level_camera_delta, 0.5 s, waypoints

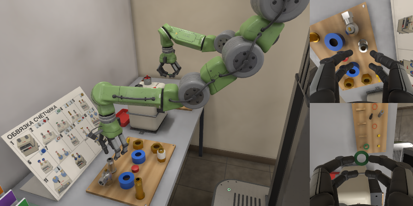R 50 472 1222, 2 100 8, 91 2 -41, 28, tips 18 -21 130, 18 23 131, -18 15 128, -18 -15 128. L -201 570 696, 0 100 0, -76 0 65, 40, tips 18 28 146, 18 -28 147, -18 -28 146, -18 28 146. Base. Camera 1370, -3 46 89, 100 7 0

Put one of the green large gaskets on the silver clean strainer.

R438429416511500496485t500505498i500492498m500500500r500500500 L500500500500500500501t500500501i500500500m500500500r500500500 B500500500
